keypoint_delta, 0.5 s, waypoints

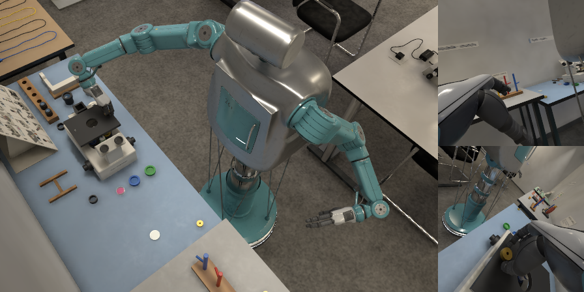R -397 1290 995, 0 100 0, 69 0 -72, 17, tips 10 25 124, 20 69 126, 6 45 69. L 438 1320 552, -72 67 15, 63 55 54, 96, tips 15 12 123, 21 -106 124, 4 -106 125. Base. Camera 1471, 5 84 54, 100 -6 0

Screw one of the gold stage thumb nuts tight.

R500500500512500487488500512t495516499i506484498m500500500 B500500500
